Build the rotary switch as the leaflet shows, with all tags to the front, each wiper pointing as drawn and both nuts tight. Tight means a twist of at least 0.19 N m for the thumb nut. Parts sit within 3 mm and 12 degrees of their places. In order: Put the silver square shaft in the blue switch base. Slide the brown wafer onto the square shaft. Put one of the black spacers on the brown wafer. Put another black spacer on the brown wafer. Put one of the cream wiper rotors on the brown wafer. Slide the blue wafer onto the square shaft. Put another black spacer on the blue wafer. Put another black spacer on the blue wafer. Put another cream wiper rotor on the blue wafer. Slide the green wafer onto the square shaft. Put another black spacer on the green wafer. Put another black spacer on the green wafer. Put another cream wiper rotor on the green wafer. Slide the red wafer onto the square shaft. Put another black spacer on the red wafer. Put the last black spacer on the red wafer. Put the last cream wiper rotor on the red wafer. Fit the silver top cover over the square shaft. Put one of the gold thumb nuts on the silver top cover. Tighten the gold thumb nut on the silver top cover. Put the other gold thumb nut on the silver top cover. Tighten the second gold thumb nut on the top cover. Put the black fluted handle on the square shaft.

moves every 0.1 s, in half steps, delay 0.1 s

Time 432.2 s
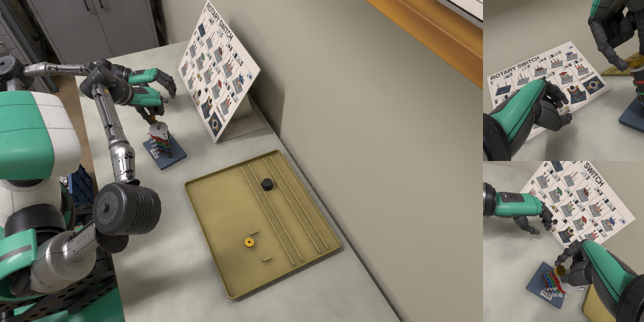C555 R438670409500600500575500566001t502535625i528557626m507545570r490542562l478541556e451632313 L443683444564575484423563486020t515470624i521436625m504435625r488435622l473433609e310674459

Rt509504499i494493497
Rt510505499i494493497
Rt511505499i494493497
Rt511506498i494492497
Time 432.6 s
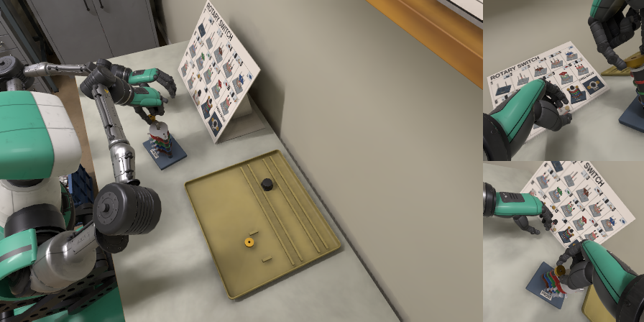C555 R438670409500600500575500566006t505532625i524560626m507545570r490542562l478541556e451632313 L443683445564575484423563486020t515470624i521436625m504435625r488435622l473433609e310674459

Rt511508498i495491497
Ri496491496
Rt508510497i498490497
Rt503498499i498502499
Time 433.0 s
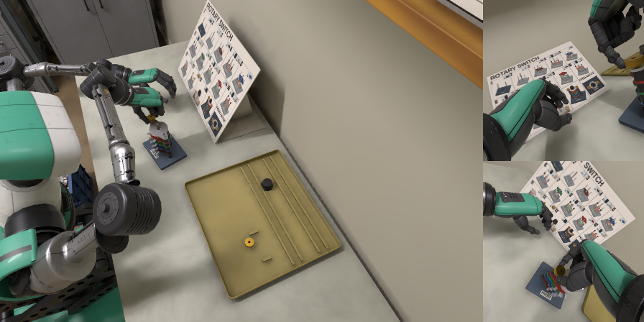C555 R438670409500600500575500566010t512529625i517562626m507545570r490542562l478541556e451632313 L443683444564575484423563486020t515470624i521436625m504435625r488435622l473433609e310674459

Rt502495500i500504500
Rt499496500i501504500
Rt494498500i506501500
Rt488503500i511497500
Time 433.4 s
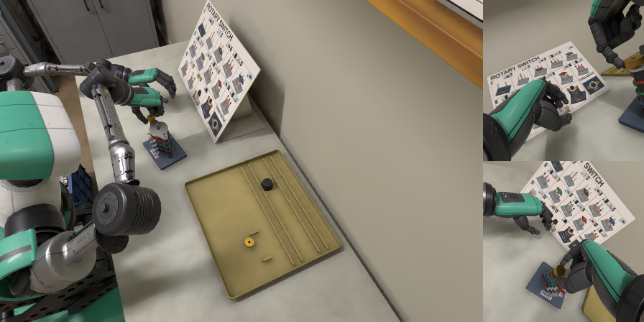C555 R438670409500600500575500566016t513525625i516566626m507545570r490542562l478541556e451632313 L443683444564575484424563486020t515470624i521436625m504435625r488435622l473433609e310674459

Rt486507500i513494500
Rt490508500i509493500
Rt498509499i502492499
Rt506510499i497490498
